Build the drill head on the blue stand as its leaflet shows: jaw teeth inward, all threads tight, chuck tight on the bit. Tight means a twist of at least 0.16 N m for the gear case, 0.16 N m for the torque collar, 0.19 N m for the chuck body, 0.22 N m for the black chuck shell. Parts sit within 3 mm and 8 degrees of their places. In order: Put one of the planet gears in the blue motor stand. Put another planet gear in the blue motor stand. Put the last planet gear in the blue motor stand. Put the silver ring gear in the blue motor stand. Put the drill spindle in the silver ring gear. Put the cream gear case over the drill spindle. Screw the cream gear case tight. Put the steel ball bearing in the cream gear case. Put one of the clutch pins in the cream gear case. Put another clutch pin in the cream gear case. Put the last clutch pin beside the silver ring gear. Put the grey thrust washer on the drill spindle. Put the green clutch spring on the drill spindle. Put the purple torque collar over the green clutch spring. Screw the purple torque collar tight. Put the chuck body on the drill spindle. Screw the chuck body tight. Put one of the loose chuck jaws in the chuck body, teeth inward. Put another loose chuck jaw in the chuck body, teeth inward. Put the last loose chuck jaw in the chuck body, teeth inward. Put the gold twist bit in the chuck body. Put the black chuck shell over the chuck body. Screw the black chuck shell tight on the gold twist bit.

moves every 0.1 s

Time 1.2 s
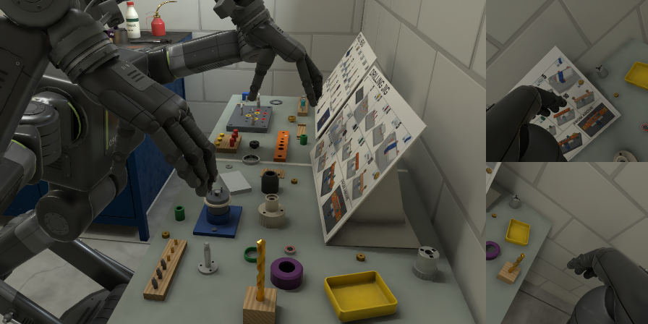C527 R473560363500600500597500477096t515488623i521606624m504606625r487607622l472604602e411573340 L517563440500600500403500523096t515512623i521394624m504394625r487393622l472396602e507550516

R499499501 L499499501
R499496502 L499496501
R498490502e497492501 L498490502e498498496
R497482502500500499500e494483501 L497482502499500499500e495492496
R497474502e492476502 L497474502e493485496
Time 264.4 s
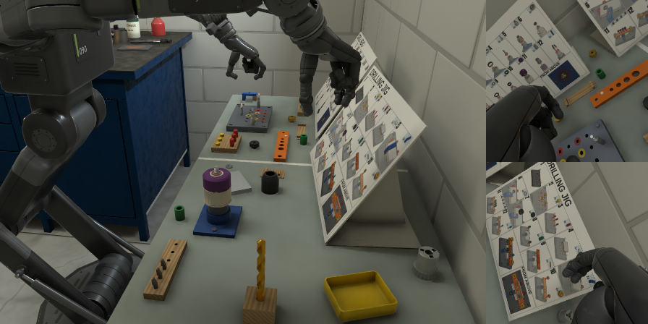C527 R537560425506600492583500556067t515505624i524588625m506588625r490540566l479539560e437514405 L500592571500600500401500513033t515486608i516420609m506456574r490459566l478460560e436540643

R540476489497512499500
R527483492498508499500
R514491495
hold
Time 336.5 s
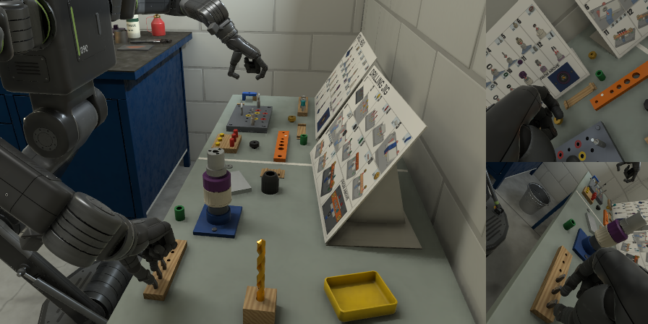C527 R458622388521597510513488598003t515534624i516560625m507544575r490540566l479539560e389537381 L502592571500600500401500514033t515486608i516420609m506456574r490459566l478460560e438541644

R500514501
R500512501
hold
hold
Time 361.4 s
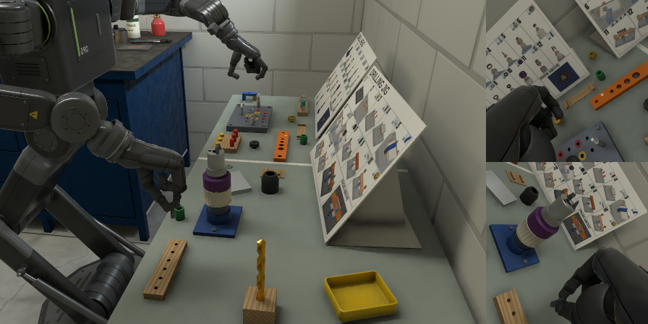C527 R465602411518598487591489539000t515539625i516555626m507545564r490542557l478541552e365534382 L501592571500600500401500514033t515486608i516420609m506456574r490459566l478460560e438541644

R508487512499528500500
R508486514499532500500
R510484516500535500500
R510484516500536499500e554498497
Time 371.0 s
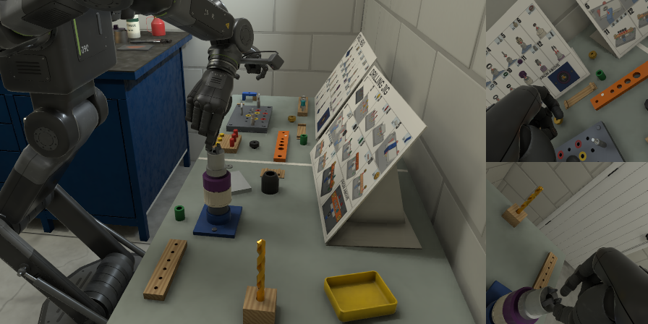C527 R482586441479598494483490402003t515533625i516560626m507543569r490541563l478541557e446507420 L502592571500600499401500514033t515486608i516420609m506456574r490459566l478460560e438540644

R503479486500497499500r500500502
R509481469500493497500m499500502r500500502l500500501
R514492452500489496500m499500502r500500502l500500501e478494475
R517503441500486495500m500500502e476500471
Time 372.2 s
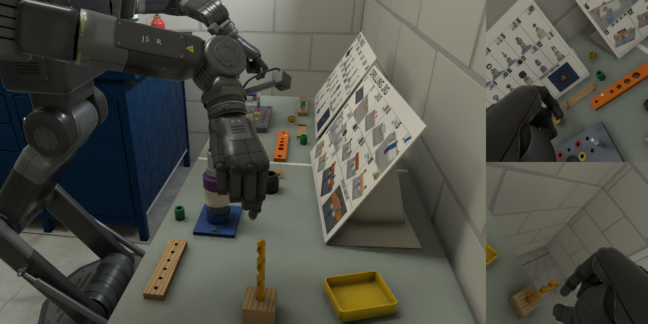C527 R501588383500600492533493406003t515533625i516560626m506544574r490540566l479540559e419520391 L502592571500600500401500514033t515486608i516420609m506456574r490459566l478460560e438540644

R511505464500493497500
R507501481500496498500
R502501492
hold
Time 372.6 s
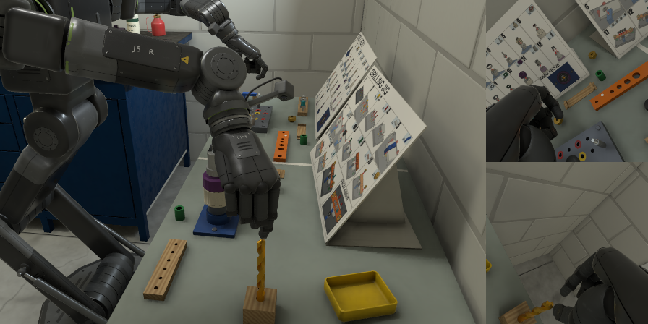C527 R503589375502600492538492408003t515533625i516560626m506544574r490540566l479540559e417522389 L502592571500600500401500514033t515486608i516420609m506456574r490459566l478460560e438540644

hold
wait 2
R500498501
R501498502
hold
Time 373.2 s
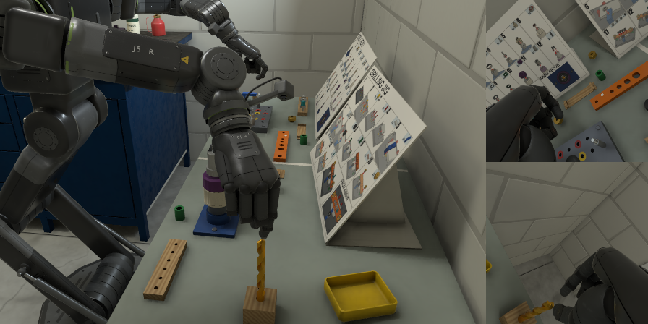C527 R504589376503600492538492408003t515533625i516560626m506544574r490540566l479540559e417522389 L502592571500600500401500514033t515486608i516420609m506456574r490459566l478460560e438540644

hold
hold
R499509500500492500500t500499499i500501499
R499519499500486499500t499493499i499506499
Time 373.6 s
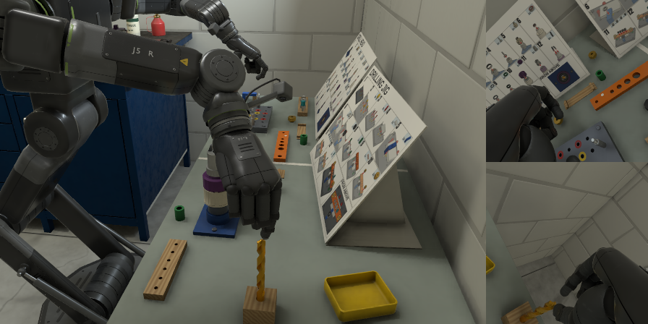C527 R504591376503600493543492410004t515533624i516560625m506544574r490540566l479540559e416522389 L502592571500600499401500514033t515486608i516420609m506456574r490459566l478460560e438540644

R498526498500488500500
R499523500500494500500t500495500
R500515500
hold
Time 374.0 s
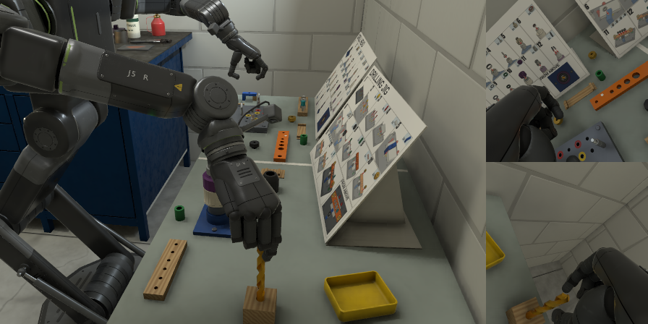C527 R504599375504600493550492414013t515527624i515566625m506544574r490540566l479539559e415526388 L502592571500600500401500514033t515486608i516420609m506456574r490459566l478460560e438540644

hold
hold
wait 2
Rt500505500i500496500
R499499501
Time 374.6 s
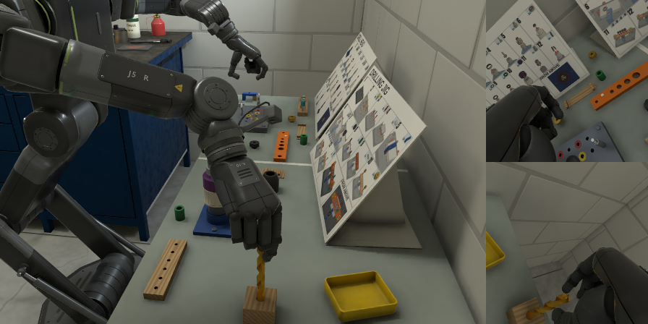C527 R504599375504600493550492414010t515529624i515564625m506544574r490540566l479539559e415526388 L502592571500600500401500514033t515486608i516420609m506456574r490459566l478460560e438540644

Rt500505500
Rt500504500i501496500
Rt500504500
Rt500504500i501496500
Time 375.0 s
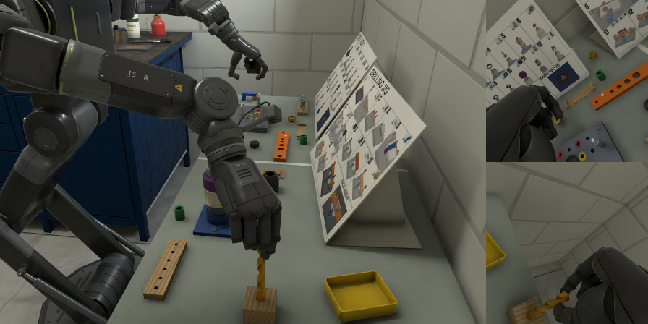C527 R504599375504600493550492414002t515534624i516560625m506544574r490540566l479539559e415526388 L502592571500600500401500514033t515486608i516420609m506456574r490459566l478460560e438540644

Rt500504500i500496500
Rt500501499i500498499
Rt500506498i500495498m500500498r500500498l500500499
R499499500t501510496i501491496m500500497r500500497l500500497
Rm500500497l501500497
Rt501510497i502491497m500500497r500500497
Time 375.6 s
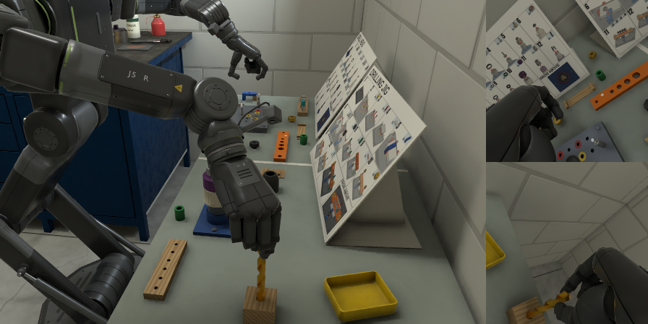C527 R504599375504600493550492414000t515536624i516558625m506544572r490540564l479540557e415526388 L502592571500600500401500514033t515486608i516420609m506456574r490459566l478460560e438540644

Rm500500497r500500497l501501498
Rm500500497l500500498
Ri501491497m500500497r500500497l500500498
Rm500500497l500500498
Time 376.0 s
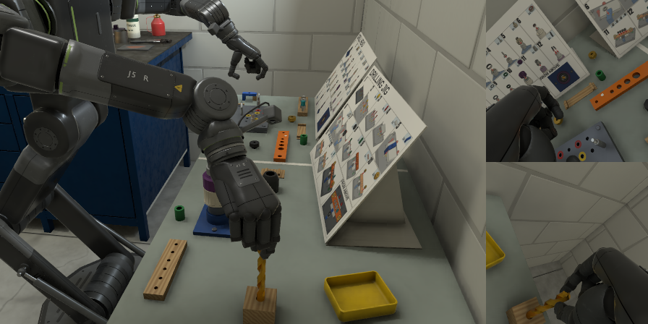C527 R504599375504600493550492414000t515536624i517559625m506544568r490540561l479540554e415526388 L502592571500600500401500514033t515486608i516420609m506456574r490459566l478460560e438540644

Rm500500497r500501497l500501498
R499493501
R499482501m500500497r500501498l500501498
R499470501e495489499
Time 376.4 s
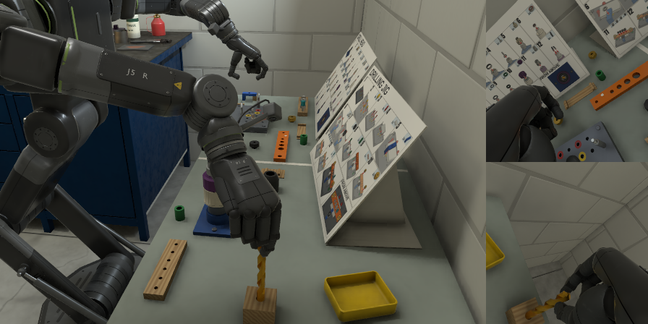C527 R504597375504600493550492414000t515536624i516558625m506544565r490541558l479541552e415526388 L502592571500600500401500514033t515486608i516420609m506456574r490459566l478460560e438540644

R499462501500499499500e492486498
R497459508500496500500t501510497i502490497m500501499r499501499l500501499e488486497
R493458520500491500500e483488495
R489462533500486500500i501490497r499501499e480491494
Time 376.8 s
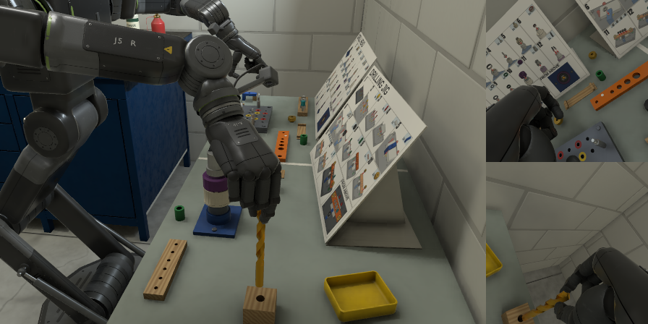C527 R503583378504600493555492417001t515536624i517558625m506545563r490542556l478542551e410521387 L502592571500600500401500514033t515486608i516420609m506456574r490459566l478460560e438540644

R487467540500483500500r500501499e480494494
R485471543500480500500e479495494
R485472545500479500500
R485472545500478500500
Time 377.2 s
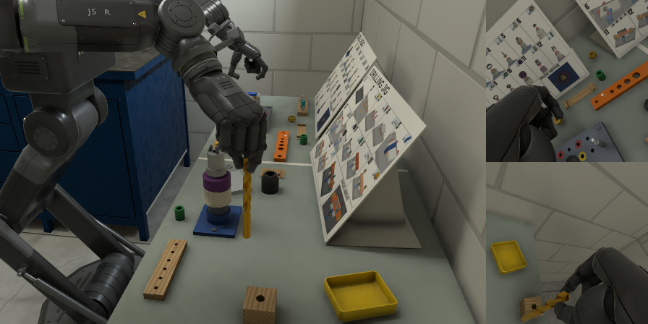C527 R498571394507600494574491433001t515536624i516558625m506545563r490543556l478542550e402518385 L502592571500600500401500514033t515486608i516420609m506456574r490459566l478460560e438540644

R486474544500477501500
R486473544500476501500
R485474545501477501500
R486473545501477500500
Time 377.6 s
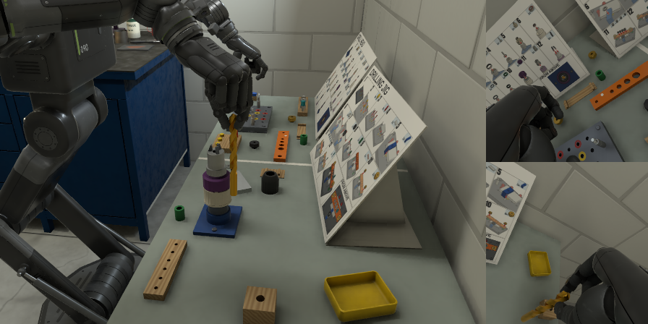C527 R493561411507600496590491458001t515536624i516558625m506545563r490543556l478542550e398518384 L502592571500600500401500514033t515486608i516420609m506456574r490459566l478460560e438540644

R486473545500478500500e496491501
R486474543500479500500e498489502
R486475542500481500500
R487479539501484500500
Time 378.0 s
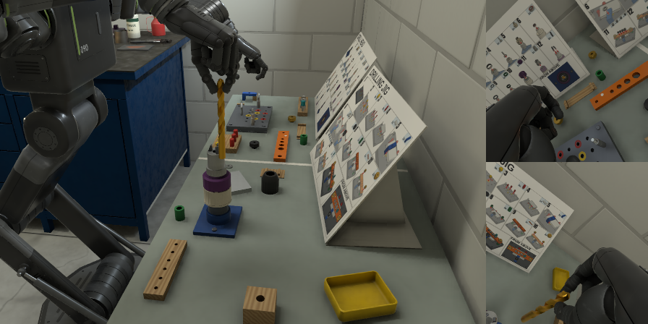C527 R487552428509600498598491485001t515536624i516558625m506545563r490543556l478542550e397514384 L502592571500600500401500514033t515486608i516420609m506456574r490459566l478460560e438540644

R489484535501487500500
R491493528501490500500
R494504520500493500500
R497509511
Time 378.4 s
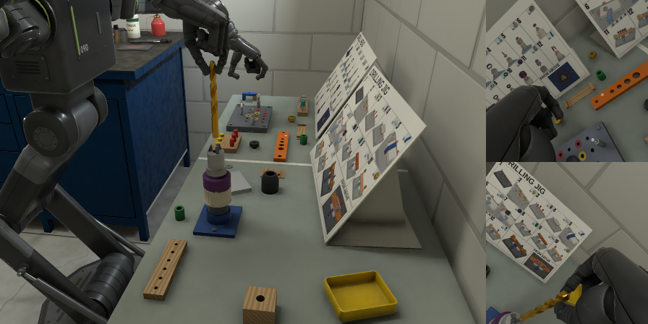C527 R484549439509600499600491499001t515536624i516558625m506545563r490543556l478542550e398513385 L502592571500600499401500514033t515486608i516420609m506456574r490459566l478460560e438540644

hold
hold
hold
hold
R499499500
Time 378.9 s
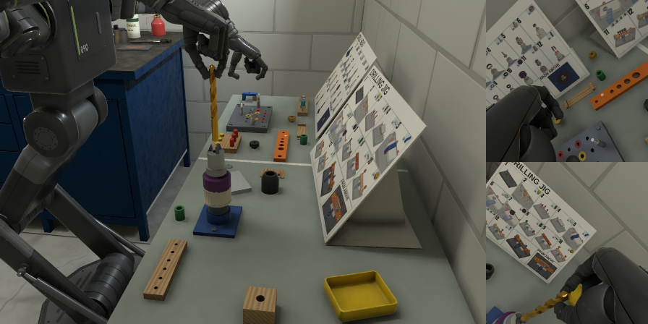C527 R484551441509600499600491500001t515536624i516558625m506545563r490543556l478542550e399513385 L502592571500600500401500514033t515486608i516420609m506456574r490459566l478460560e438540644

hold
hold
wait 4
R499500500500499500500
R499502500
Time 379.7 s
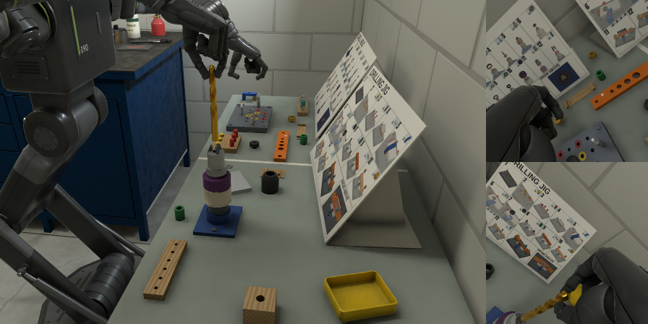C527 R484551441509600499600491500001t515536624i516558625m506545563r490543556l478542550e399513385 L502592571500600499401500514033t515486608i516420609m506456574r490459566l478460560e438540644

R499504500501499500500
R498505499501500499500
R498504499
R499503500
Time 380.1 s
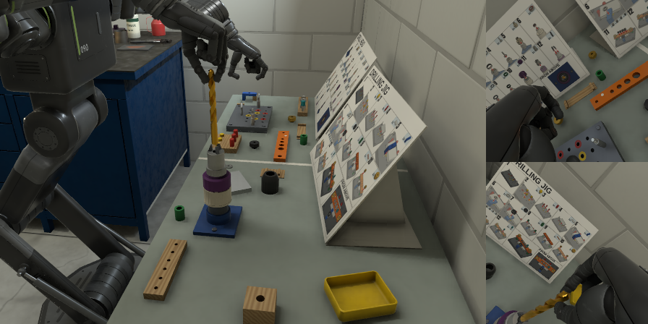C527 R483553440510600500600490501001t515536624i516558625m506545563r490543556l478542550e398515384 L502592571500600499401500514033t515486608i516420609m506456574r490459566l478460560e438540644

hold
R500502501t500510497i502489496
hold
R499502500
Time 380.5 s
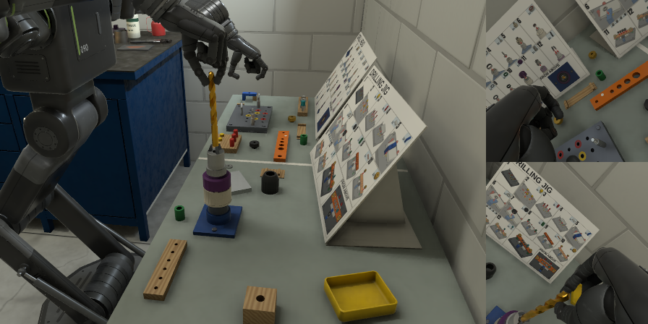C527 R483554441510600500600490501001t515536624i516558625m506545563r490543556l478542550e398515384 L502592571500600499401500514033t515486608i516420609m506456574r490459566l478460560e438540644

R499502499
R499504499
R500504500
R500504500
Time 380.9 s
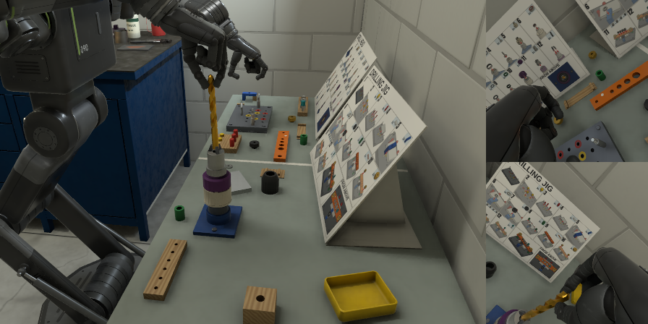C527 R483555440510600500600490501000t515536624i516558625m506545563r490543556l478542550e398516384 L502592571500600500401500514033t515486608i516420609m506456574r490459566l478460560e438540644

R500503501
R500503500
R500502500
R499501500
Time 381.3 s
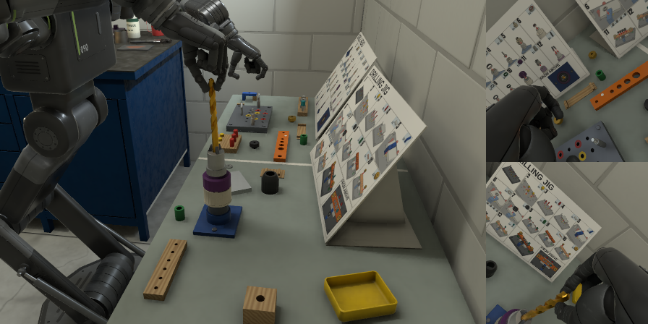C527 R483557440510600500600490501000t515536624i516558625m506545563r490543556l478542550e398516384 L502592571500600500401500514033t515486608i516420609m506456574r490459566l478460560e438540644

R499501500
R499502500
R500503500
R500504500
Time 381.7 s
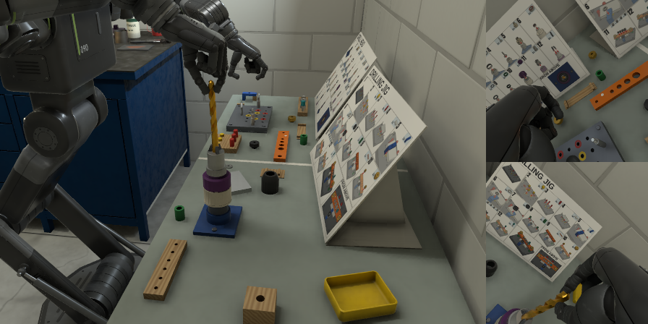C527 R483558440510600500600490501000t515536624i516558625m506545563r490543556l478542550e398516384 L502592571500600500401500514033t515486608i516420609m506456574r490459566l478460560e438540644

R500505500t502511497
R499505500
R499505500
R499505500e499499500
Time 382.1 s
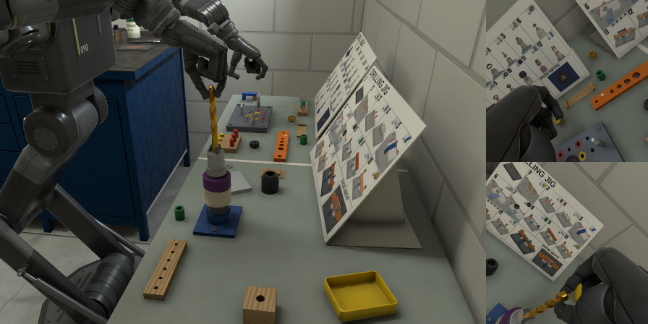C527 R483560440510600500600490501000t515536624i516558625m506545563r490543556l478542550e398517384 L502592571500600500401500514033t515486608i516420609m506456574r490459566l478460560e438540644

R500505501e500499500
R500503501e499500499
R500502500e500501500
Re500501500
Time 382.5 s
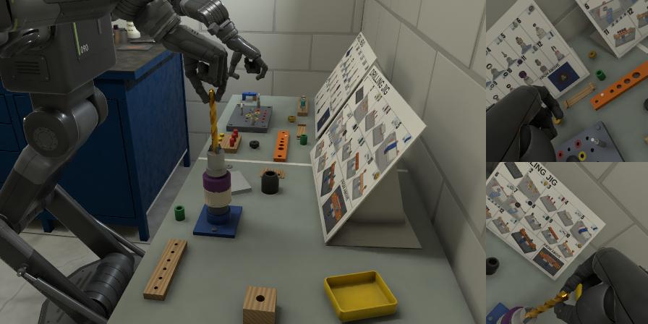C527 R483562441510600500600490501000t515536624i516558625m506545563r490543556l478542550e398517384 L502592571500600499401500514033t515486608i516420609m506456574r490459566l478460560e438540644

hold
hold
hold
Rt501506498i501494498
Rt500501500i500499500
